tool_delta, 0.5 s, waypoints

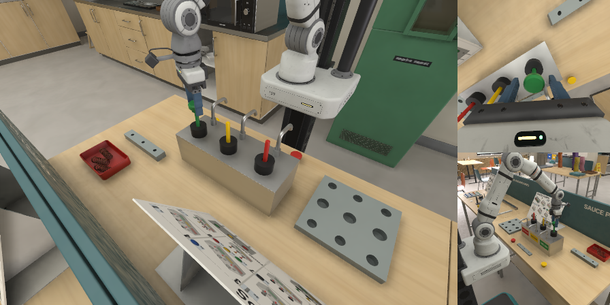R -106 323 533, 1 100 0, -43 0 90, 62. Base. Camera 556, -1 70 72, 100 2 0

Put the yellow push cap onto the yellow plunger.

R498510457500500500500 B500500500
